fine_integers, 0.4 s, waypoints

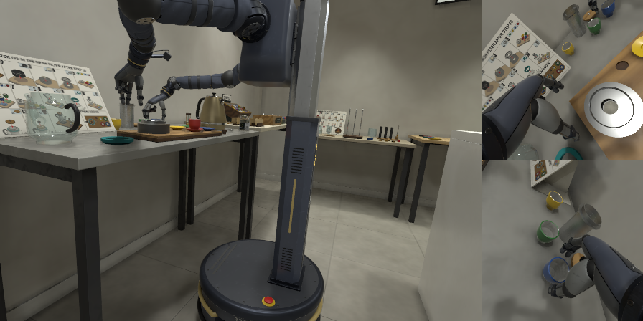R 687 -175 857, 0 1 -100, 58 82 1, 70, tips 15 5 125, 24 90 125, 6 89 125, -10 40 66, -21 40 59. L 479 230 933, 0 0 -100, -94 34 0, 93, tips 15 7 125, 24 -101 126, 7 -100 125, -10 -40 66, -21 -39 60. Base. Camera -228 1029 931, 32 -93 -19, -94 -34 7
68744,-17466,85663,9471,29933,158,6969,1500,452,12470,2389,8963,12544,607,8879,12517,-1019,4009,6562,-2103,3955,5903,47933,22971,93336,-17993,25746,62,9256,1540,678,12464,2369,-10117,12553,655,-10039,12547,-968,-4037,6597,-2134,-3913,5968,0,0,0

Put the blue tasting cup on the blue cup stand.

68708,-17460,84428,9385,29928,-21,6023,1503,1201,12425,2390,8318,12545,605,8329,12519,-981,4010,6582,-2074,3958,5905,47929,22977,93340,-17994,25744,61,9259,1551,743,12461,2364,-10112,12555,650,-10038,12542,-971,-4038,6538,-2074,-3900,5921,-1,0,0
